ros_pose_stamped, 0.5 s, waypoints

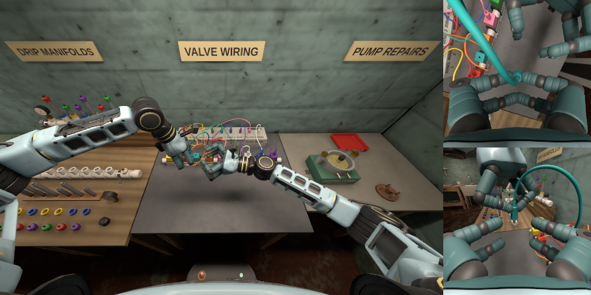R 456 71 221, 20 98 -2, 98 -20 1, 37, tips 19 -27 111, 19 27 111, -19 27 111, -19 -27 111. L 455 121 219, 10 -27 -96, -94 -34 0, 5, tips 19 11 107, 19 -11 108, -19 -4 106, -19 4 106. Base. Head 0 49. Camera 132 1 650, 66 0 -75, 0 -100 0
right_pose: {position: {x: 0.4561, y: 0.0715, z: 0.2206}, orientation: {x: -0.552, y: -0.452, z: -0.545, w: 0.440}}
right_gripper: {position: 0.0371}
right_thumb: {thumb_x: 0.0186, thumb_y: -0.0267, thumb_z: 0.1110}
right_index: {index_x: 0.0186, index_y: 0.0266, index_z: 0.1111}
right_middle: {middle_x: -0.0186, middle_y: 0.0267, middle_z: 0.1110}
right_ring: {ring_x: -0.0186, ring_y: -0.0268, ring_z: 0.1111}
left_pose: {position: {x: 0.4546, y: 0.1207, z: 0.2194}, orientation: {x: 0.808, y: -0.570, z: 0.120, w: 0.086}}
left_gripper: {position: 0.0055}
left_thumb: {thumb_x: 0.0186, thumb_y: 0.0110, thumb_z: 0.1070}
left_index: {index_x: 0.0186, index_y: -0.0107, index_z: 0.1077}
left_middle: {middle_x: -0.0186, middle_y: -0.0045, middle_z: 0.1060}
left_ring: {ring_x: -0.0186, ring_y: 0.0044, ring_z: 0.1063}
base: {forward: 0.0000, left: 0.0000, turn_left: 0.000}
head: {pan: -0.001, tilt: 0.850}

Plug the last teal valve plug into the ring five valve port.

right_pose: {position: {x: 0.4524, y: -0.0336, z: 0.2207}, orientation: {x: -0.663, y: -0.526, z: -0.415, w: 0.334}}
right_gripper: {position: 0.0372}
right_thumb: {thumb_x: 0.0186, thumb_y: -0.0273, thumb_z: 0.1110}
right_index: {index_x: 0.0186, index_y: 0.0270, index_z: 0.1107}
right_middle: {middle_x: -0.0186, middle_y: 0.0260, middle_z: 0.1104}
right_ring: {ring_x: -0.0186, ring_y: -0.0260, ring_z: 0.1105}
left_pose: {position: {x: 0.6042, y: 0.1255, z: 0.2228}, orientation: {x: 0.924, y: -0.357, z: 0.130, w: 0.052}}
left_gripper: {position: 0.0000}
left_thumb: {thumb_x: 0.0186, thumb_y: -0.0050, thumb_z: 0.0939}
left_index: {index_x: 0.0186, index_y: 0.0123, index_z: 0.0824}
left_middle: {middle_x: -0.0186, middle_y: 0.0154, middle_z: 0.0840}
left_ring: {ring_x: -0.0186, ring_y: -0.0156, ring_z: 0.0829}
base: {forward: 0.0000, left: 0.0001, turn_left: 0.000}
